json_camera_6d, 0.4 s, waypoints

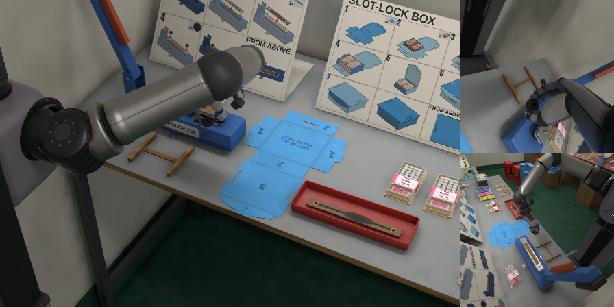R -53 -75 1778, 3 74 67, -96 -16 21, 19, tips 13 24 104, 20 55 105, 5 55 105, -9 36 47. Camera 1239, -3 -75 -67
{"arm": {"position": [-0.053, -0.075, 1.778], "rotation": [-0.263, 0.652, -0.711, -0.964, -0.155, 0.214], "gripper": 0.019, "thumb": [0.013, 0.024, 0.104], "index": [0.020, 0.055, 0.105], "middle": [0.005, 0.055, 0.105], "ring": [-0.009, 0.036, 0.047]}}

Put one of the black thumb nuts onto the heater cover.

{"arm": {"position": [-0.045, -0.108, 1.782], "rotation": [0.072, 0.660, -0.748, -0.997, 0.071, -0.034], "gripper": 0.004, "thumb": [0.014, 0.038, 0.100], "index": [0.019, 0.048, 0.103], "middle": [0.005, 0.049, 0.102], "ring": [-0.009, 0.036, 0.047]}}
